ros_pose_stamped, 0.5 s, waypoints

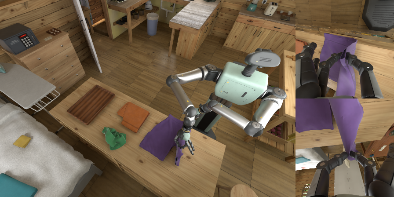R 664 -201 277, 48 7 -88, -2 100 7, 0, tips 0 -1 140, 23 103 128, 0 16 146, -23 105 127. L 300 -213 169, 1 -36 -93, -2 93 -36, 0, tips 0 8 145, 23 -78 145, 0 -9 148, -23 -78 145. Base. Camera 1087 -246 1312, -52 -30 -80, -52 86 2
right_pose: {position: {x: 0.6637, y: -0.2012, z: 0.2770}, orientation: {x: -0.001, y: 0.969, z: 0.035, w: 0.246}}
right_gripper: {position: 0.0000}
right_thumb: {thumb_x: 0.0000, thumb_y: -0.0011, thumb_z: 0.1400}
right_index: {index_x: 0.0230, index_y: 0.1034, index_z: 0.1279}
right_middle: {middle_x: 0.0000, middle_y: 0.0162, middle_z: 0.1460}
right_ring: {ring_x: -0.0230, ring_y: 0.1050, ring_z: 0.1269}
left_pose: {position: {x: 0.2996, y: -0.2126, z: 0.1688}, orientation: {x: -0.011, y: 0.983, z: -0.182, w: 0.005}}
left_gripper: {position: 0.0000}
left_thumb: {thumb_x: 0.0000, thumb_y: 0.0080, thumb_z: 0.1455}
left_index: {index_x: 0.0230, index_y: -0.0776, index_z: 0.1448}
left_middle: {middle_x: 0.0000, middle_y: -0.0086, middle_z: 0.1481}
left_ring: {ring_x: -0.0230, ring_y: -0.0775, ring_z: 0.1450}
base: {forward: 0.0000, left: 0.0000, turn_left: 0.000}

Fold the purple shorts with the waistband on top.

right_pose: {position: {x: 0.6634, y: -0.2356, z: 0.2789}, orientation: {x: -0.002, y: 0.966, z: 0.044, w: 0.254}}
right_thumb: {thumb_x: 0.0000, thumb_y: 0.0003, thumb_z: 0.1389}
right_index: {index_x: 0.0230, index_y: 0.1027, index_z: 0.1287}
right_middle: {middle_x: 0.0000, middle_y: 0.0046, middle_z: 0.1410}
right_ring: {ring_x: -0.0230, ring_y: 0.1055, ring_z: 0.1264}
left_pose: {position: {x: 0.2998, y: -0.2316, z: 0.1706}, orientation: {x: -0.003, y: 0.987, z: -0.158, w: 0.001}}
left_thumb: {thumb_x: 0.0000, thumb_y: -0.0155, thumb_z: 0.1320}
left_index: {index_x: 0.0230, index_y: -0.0782, index_z: 0.1448}
left_middle: {middle_x: 0.0000, middle_y: 0.0284, middle_z: 0.1246}
left_ring: {ring_x: -0.0230, ring_y: -0.0776, ring_z: 0.1450}
